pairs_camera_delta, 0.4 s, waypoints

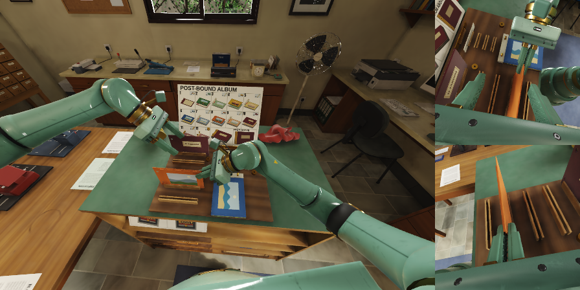R -64 107 526, -79 38 48, 8 -71 70, 4. L -135 -7 483, 62 59 52, -8 70 -71, 70. Base. Head -7 46. Camera 570, 0 -70 -72

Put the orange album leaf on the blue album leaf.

R: position x=+36 y=-21 z=-26 rotation rx=-0.5 ry=+0.4 rz=+0.3 grip=-4 | L: position x=+0 y=+0 z=-1 rotation rx=+0.1 ry=+0.0 rz=+0.0 | base forward=+0 left=+0 turn_left=+0.0 | head pan=+0.0 tilt=+0.1
